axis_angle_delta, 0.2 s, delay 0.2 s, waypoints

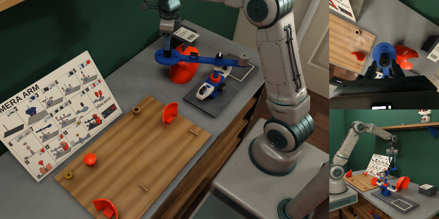R 588 -72 271, 1 0 -100, 51 -86 1, 43. Base. Camera 50 613 946, 39 -49 -78, -78 -63 0

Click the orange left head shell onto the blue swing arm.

position: -2.5 6.6 2.1; rotation: 0.54 0.60 -0.59 0.3; gripper: 2.1
base: 0.0 0.0 0.0
